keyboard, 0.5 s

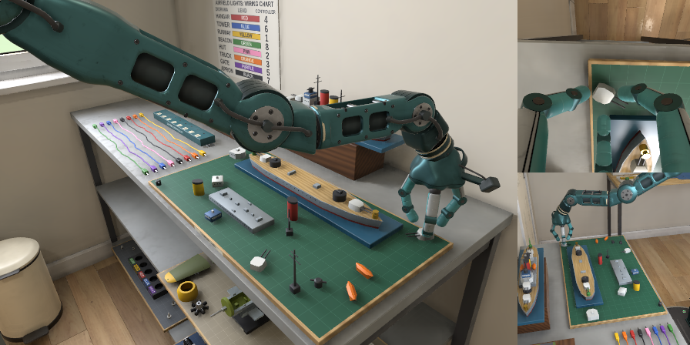R 307 443 620, 0 100 0, -99 0 -14, 40, tips 0 -28 153, 25 14 152, -24 14 152. Base. Camera 491, -2 46 89, 100 5 0

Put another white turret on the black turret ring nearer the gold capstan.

> f17 q1 x10 thumb 0 5 0 index -4 -2 0 middle 4 -2 0
